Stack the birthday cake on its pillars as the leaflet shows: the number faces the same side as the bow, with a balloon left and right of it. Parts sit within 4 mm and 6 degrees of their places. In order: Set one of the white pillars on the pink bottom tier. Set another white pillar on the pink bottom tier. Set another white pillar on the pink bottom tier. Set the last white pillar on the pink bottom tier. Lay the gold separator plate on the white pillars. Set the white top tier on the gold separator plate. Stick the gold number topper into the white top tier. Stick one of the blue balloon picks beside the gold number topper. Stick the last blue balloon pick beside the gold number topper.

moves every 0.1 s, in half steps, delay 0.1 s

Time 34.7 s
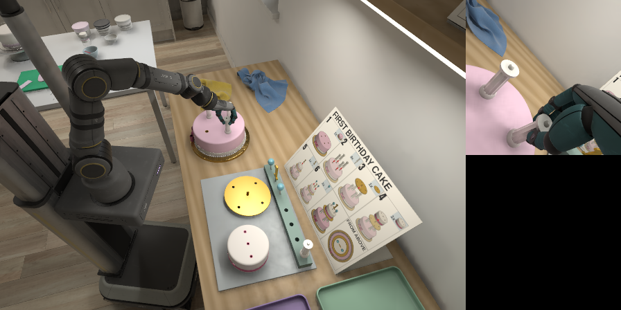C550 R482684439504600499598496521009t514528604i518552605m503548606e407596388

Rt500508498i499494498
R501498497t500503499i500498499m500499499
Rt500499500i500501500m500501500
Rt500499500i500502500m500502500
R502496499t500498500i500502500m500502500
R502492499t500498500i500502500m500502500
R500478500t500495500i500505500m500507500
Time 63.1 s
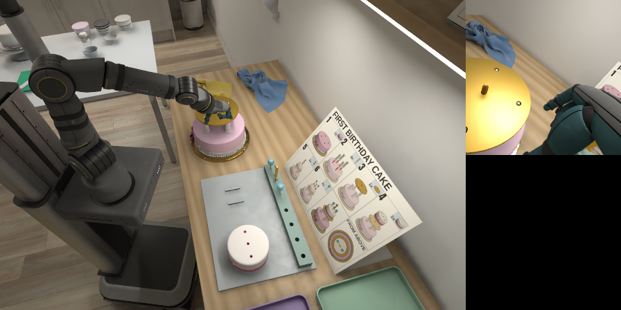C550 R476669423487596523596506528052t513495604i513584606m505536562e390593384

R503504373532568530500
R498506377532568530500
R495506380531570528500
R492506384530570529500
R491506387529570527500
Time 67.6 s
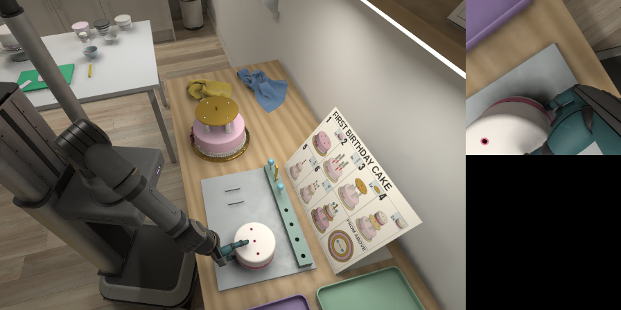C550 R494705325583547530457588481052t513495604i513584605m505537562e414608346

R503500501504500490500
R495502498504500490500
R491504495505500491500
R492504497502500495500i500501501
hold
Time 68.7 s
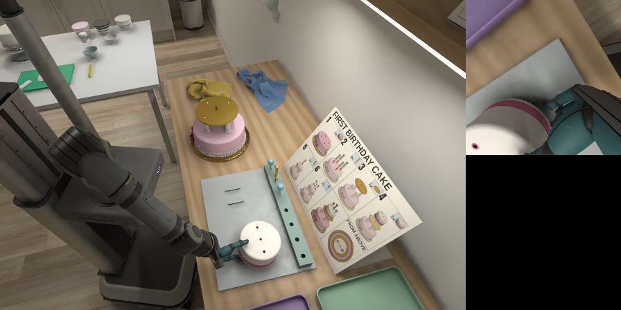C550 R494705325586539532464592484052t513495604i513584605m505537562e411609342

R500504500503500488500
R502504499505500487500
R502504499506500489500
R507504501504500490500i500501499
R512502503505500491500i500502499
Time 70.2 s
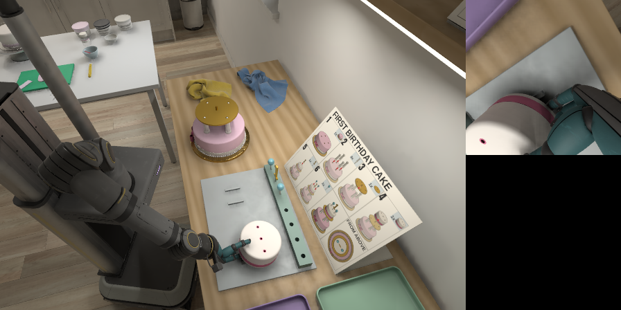C550 R496705326591526533476596488051t513495604i513582606m505537562e407614335

Rt500506500
Rt500505500
Rt500506500
hold
Rt500507500i500493501
Rt501523498i501476501m500500498
R500494500t503537493i503461497m500500497
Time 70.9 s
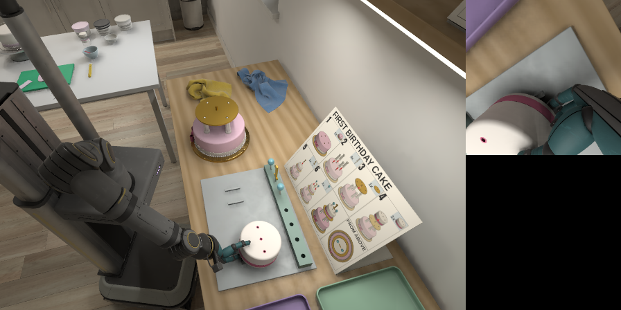C550 R497705326591526533476596488041t513505604i513580606m505537562e407614335

R500480500t503542489i503459494
R500466500t504543488i503460493m500500497
R501456502
R501444502t504541488m500500497e485472526
R500428500
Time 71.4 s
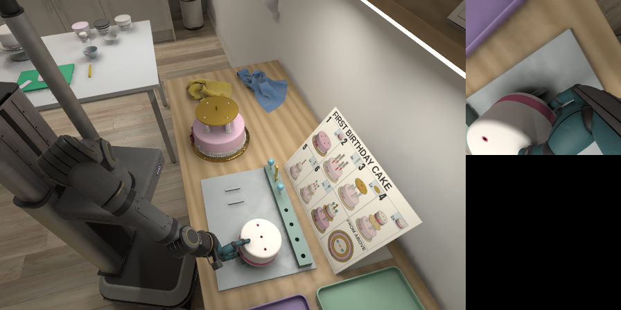C550 R497700326590527533476596488037t513508605i513579606m505537558e407611338

R499406498
R499384498m500500498
R500368500
R502362499
R502364499m500501498
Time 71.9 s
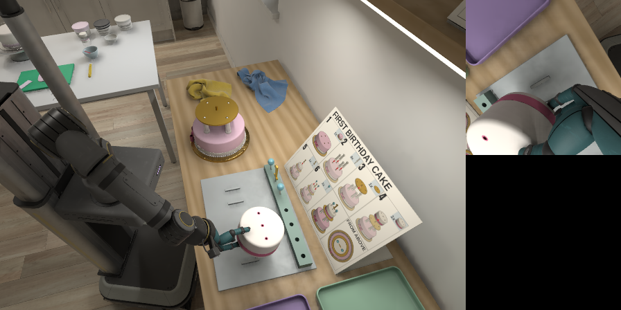C550 R496682326590527533475596488037t513508605i513579605m505537555e402602349

R501372497
R502390499
R500416500
R501444502
hold
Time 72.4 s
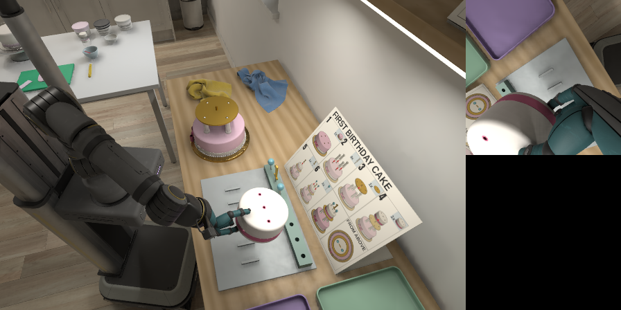C550 R496656326590528533475596488038t513508605i513579606m505538553e399597359

hold
hold
hold
B499502501
B496509506
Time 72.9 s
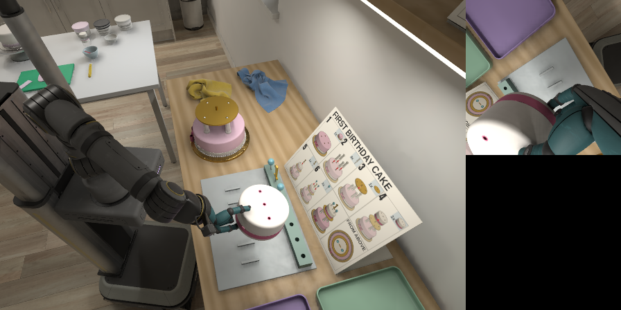C550 R497654326590527533475596488038t513508605i513579606m505538553e398596360

B491519512
B485530519
B480539524
R497496503501500497500 B476546529
B473552533
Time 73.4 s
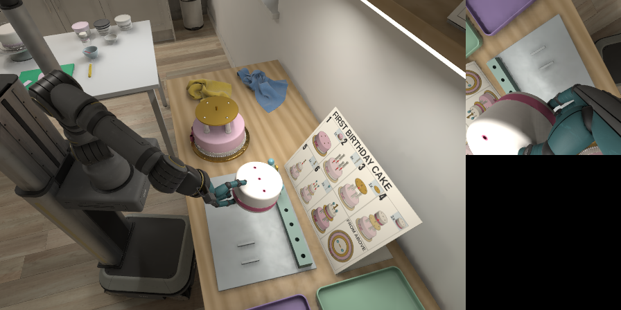C550 R494654348588527539476596487038t513508605i513579606m505538553e395596374

B470557537
B469560538
B468561539
B469560538
B470558537
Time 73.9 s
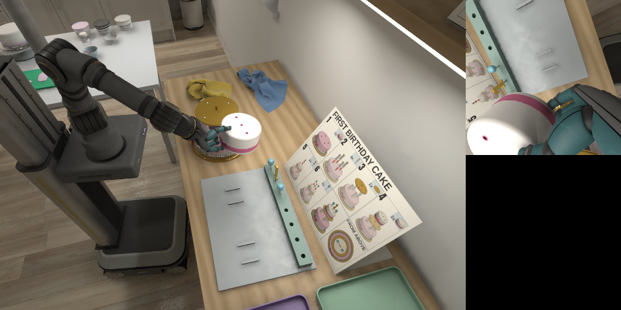C550 R486654392583527549478596484038t513508605i513579606m505538553e383596408

B473553534
B476547530
B480539525
B485531519
B490521513
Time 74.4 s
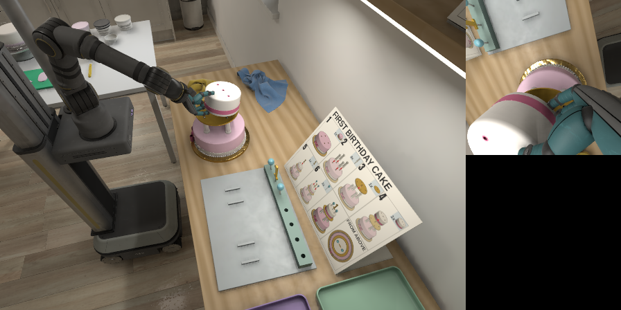C550 R471654436576527559480596481038t513508605i513579606m505538553e369596437

B495511507
hold
hold
R502498499
hold
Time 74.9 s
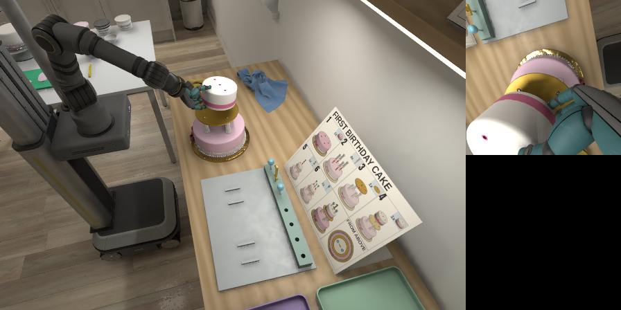C550 R469654442575527560481596481038t513508605i513579606m505538553e365596443

hold
hold
R500488500501506497500
R498480501501510497500
R495472504501516497500
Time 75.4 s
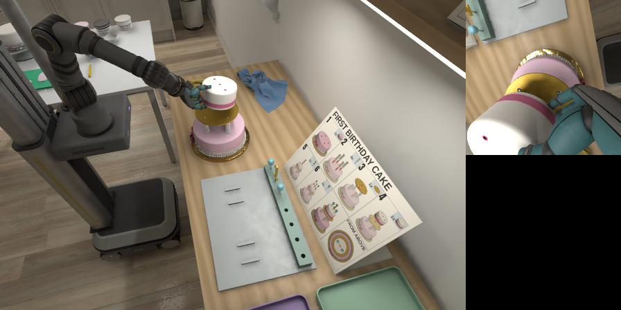C550 R469653442576527559481596482038t513508605i513579606m505538553e365596443

R492470508501520497500
R489472509501522497500
R488478512501520497500
R485484511501518497500
R486488513501518497500
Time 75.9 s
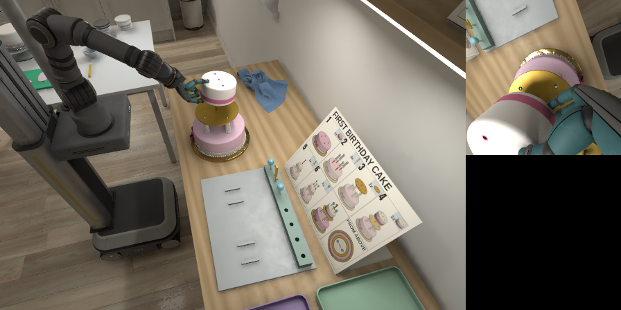C550 R468648443584526548479597484038t513508605i513579606m505538553e360594449

R486492513501518497500
R487496514501518497500
R487502514501518497500
R487506514500518496500
R488510514500520496500
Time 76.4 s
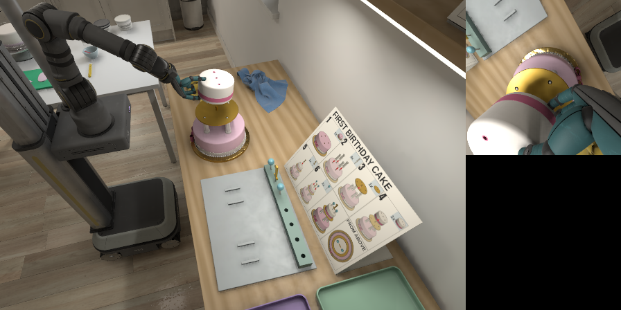C550 R465647445589525537478597487038t513508605i513579606m505538553e355593456

R491514515500522496500
R493522514501526497500
R493528514501528497500
R495532513500528496500
R496532510500526496500
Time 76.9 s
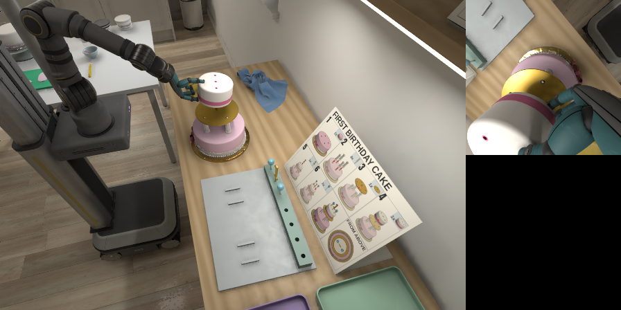C550 R463652448595523520478597491038t513508605i513579605m505538553e351593460

R499528507500520496500
R500524504501514497500
R501514502501508497500
hold
hold
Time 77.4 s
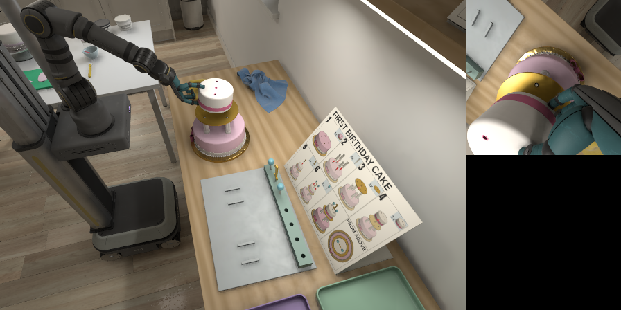C550 R463658449597522508479597494038t513508605i513579605m505538553e351593462

hold
R501506497499502498500
R499514498
R499520498
R500520500501502497500
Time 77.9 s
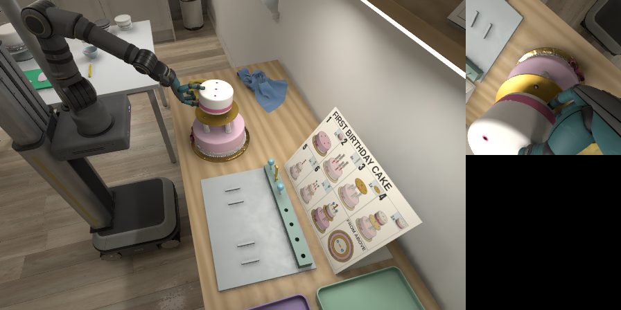C550 R463659449597522507479598494038t513508605i513579605m505538553e351593461

R500518500
R500516500
R500512500
R500510500
R501508502
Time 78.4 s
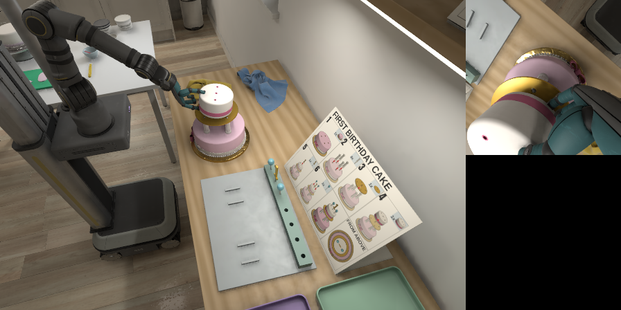C550 R463663449598521506479598494038t513508605i513579606m505538553e353593460

R501508502
hold
hold
R502498499
hold
R502498499
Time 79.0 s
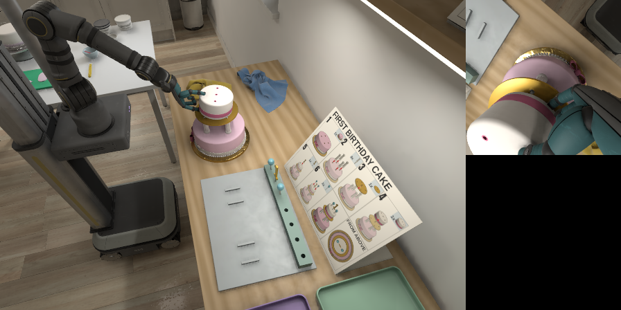C550 R463665449598521506479598494038t513508605i513579606m505538553e353593459

hold
R500500500498500501500t502521497i501477500
Rt500501500i500499500
Rt500499500i500501500
Rt500499500i500501501
Rt500498500i500500501
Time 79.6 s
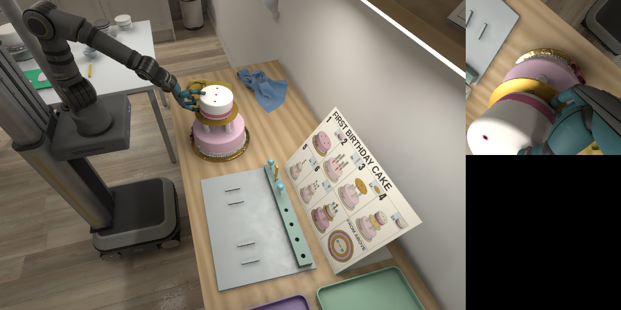C550 R463665449598521506479598493041t513506605i513583605m505538553e354593459

R499500498501500502500t500497500i500500501
R499500498502500504500t499492499i500504499m500499503
R499500498t499491499i500505498m500499506
R497500499500500504500t499494500i500506498m500499506
R497502499500500504500t500499500i500506498m500500505
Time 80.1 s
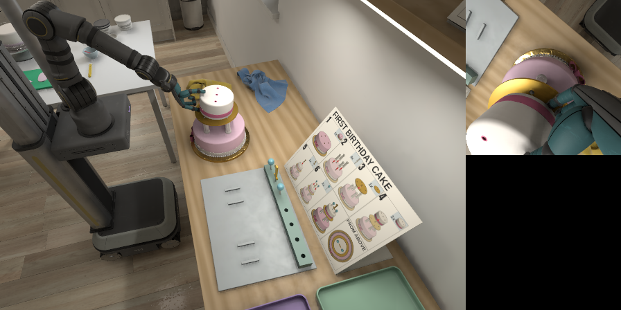C550 R462665449597522506478597494049t513499604i513584605m505537556e354593459

R497502499500500506500i500507498m500500504
Ri500507497
R499502498502502506500i500509497
R499502498
R499502498500500504500i500511496
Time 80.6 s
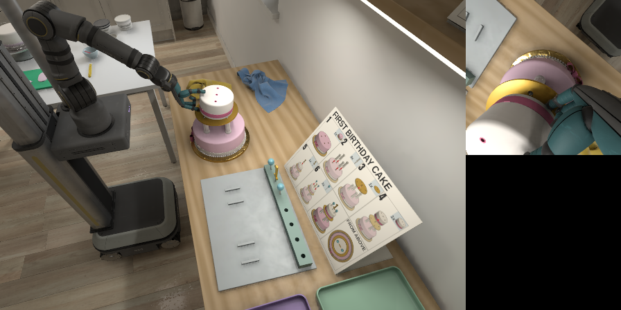C550 R462665449597525506475597495049t513498604i513584606m505536562e354593459

R497502499500500504500
R497502499500500506500i500512495
R497504499
R497504499500500506500i500513494
hold
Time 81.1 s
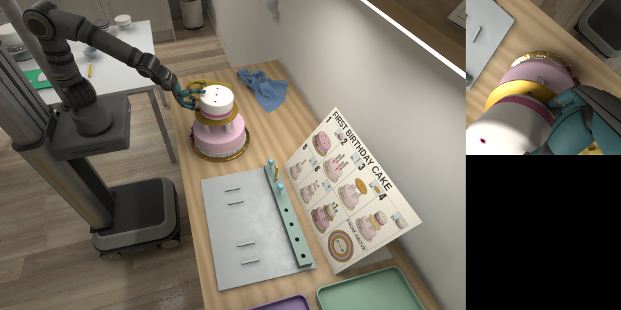C550 R462665448596528506473596495049t513498604i513584606m505536562e354593459

R497504499500500506500i499514493
R495506498i499515493
R493506499500500506500i499516493
R491506499i499517492
R489504500500500506500
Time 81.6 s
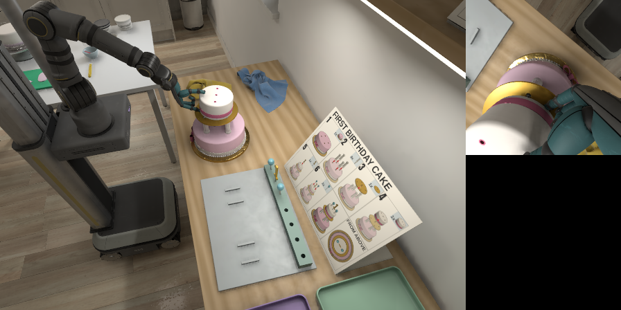C550 R461665448595530506470595495049t513498604i513584606m505536562e354593459

R488504498500500506500i500518491
R484502498499500509500i500519491
R481498497500500511500
R483496496i500519490
R488498498500500506500
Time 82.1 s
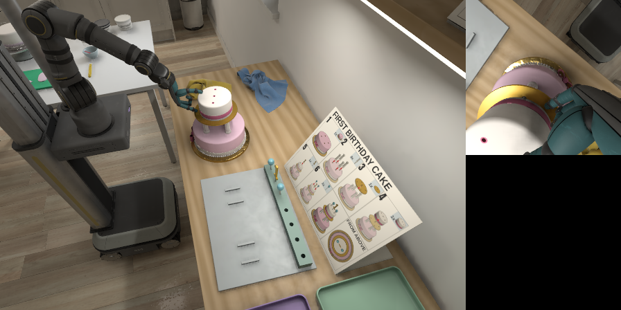C550 R459664448594534505466594494051t513498604i513588604m505536562e352593460

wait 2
Ri500512493
hold
Ri500511494
Ri500510494
Ri500510495
Ri500509495
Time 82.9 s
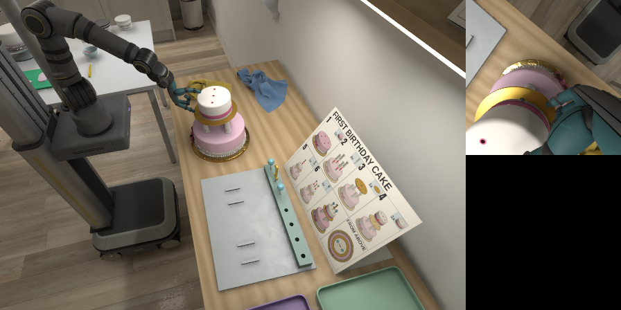C550 R458664448593536505464593494053t513498604i513591603m505536562e351593461

hold
Ri500508495
Ri500508496
Ri500507496
Ri500495502
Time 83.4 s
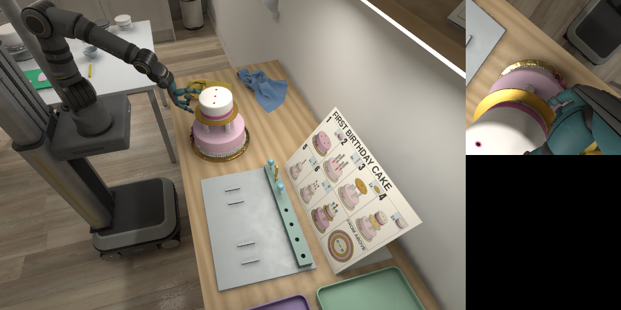C550 R457665448593536506464593495055t513498604i513594602m505536562e351593461

Ri500491503
Ri500491503
Ri500495501
Ri500498500
R495492498i500499499
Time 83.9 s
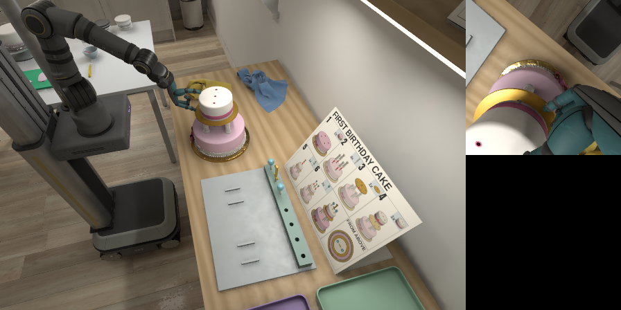C550 R457665448593536506464593495048t513498604i513580606m505536562e351593461

R481478495i500500499
R468458496i500502498
R462442497i500503498
R471424497
R483408496
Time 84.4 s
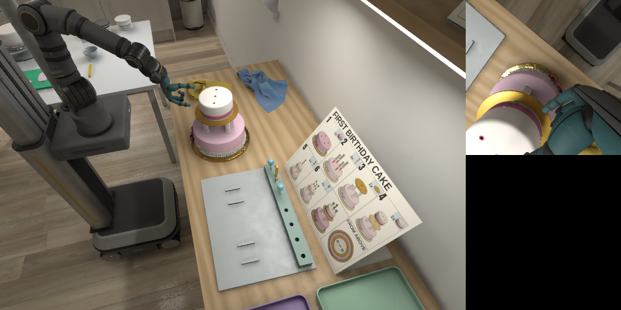C550 R452657448593536505464593495047t513498604i513579606m505536562e346593467

R495408498
R502424499
R504450498
hold
R502490499
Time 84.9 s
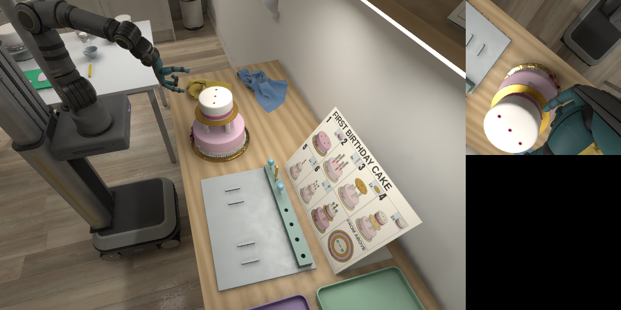C550 R451642448593536505464593495048t513498604i513580605m505536562e341595471

hold
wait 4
R504502498
hold
hold
hold
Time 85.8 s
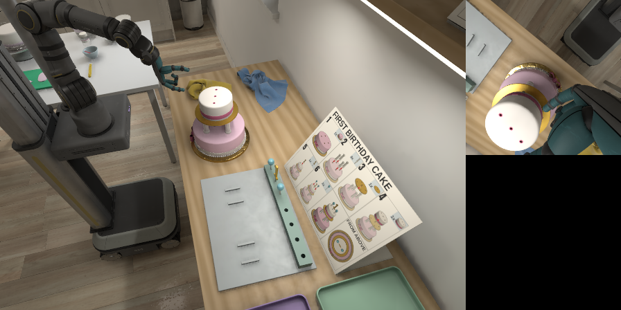C550 R451641448593536506464593495048t513498604i513580605m505536562e341595471

hold
B503497500
B512489500
B523478500
B532468499
B538462499
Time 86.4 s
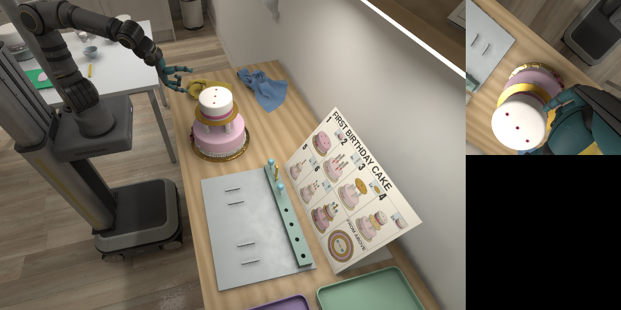C550 R456641445593536505464593494048t513498604i513580605m505536562e347595468

B541460499
B539462500
B533468500
B524477500
B512488500
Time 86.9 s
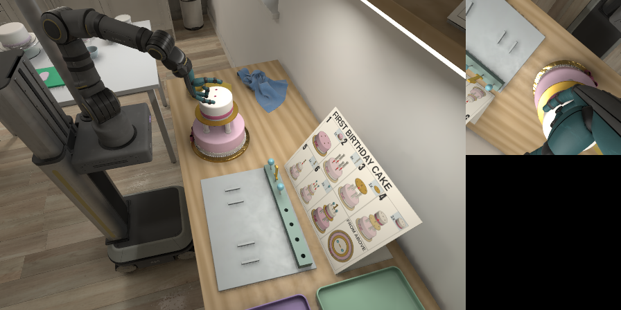C550 R478641430593536505464593495048t513498604i513580605m505536562e369595453

hold
hold
hold
hold
hold
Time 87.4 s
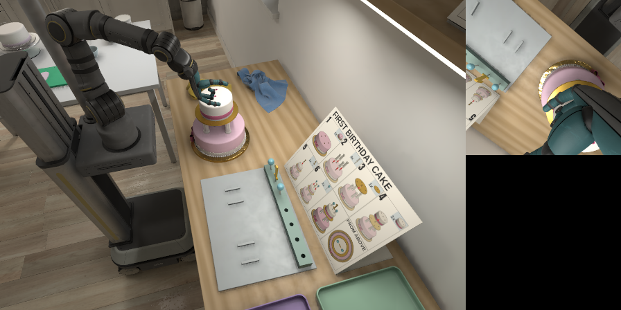C550 R483641426593536505464593495048t513498604i513580605m505536562e373595450

hold
R501478497493490499500t500505500i500495500
R504454494487478499500t500511500i500489500
R513430486477462497500t500513500i500487500
R524418475471450497500t500512500i500487500
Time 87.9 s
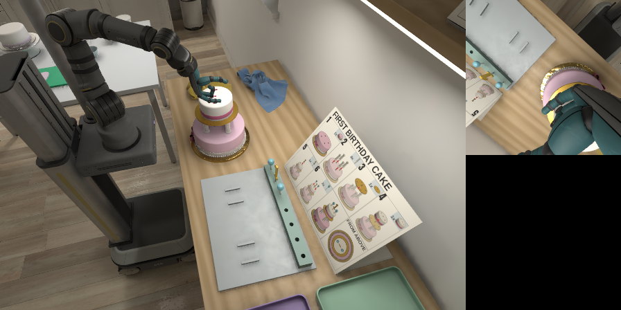C550 R483637426593536510465593488037t513505604i513572605m505536562e373595450

R535424465467444494500t500510500i500488500
R543436458467444494500t500510500i500495500
R550456453467446494500i500496500
R554472449467448494500t501506499i501490498
R557488450467446494500t500499500i500498500
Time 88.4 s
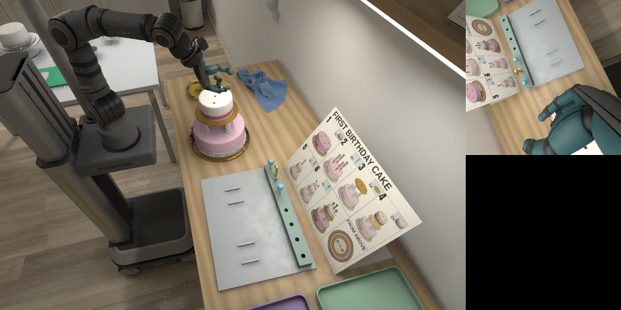C550 R490623420584540537479587455016t513519604i513560605m505536562e380593441

R560502451466444492500t500505499i500495499
R560518453464440491500t501518495i501485495m500500498
R559530454462438492500t500502500i500498500m500500501
R556540457459436491500t500495502i500507502m500500501
R553546462459434491500i499512503
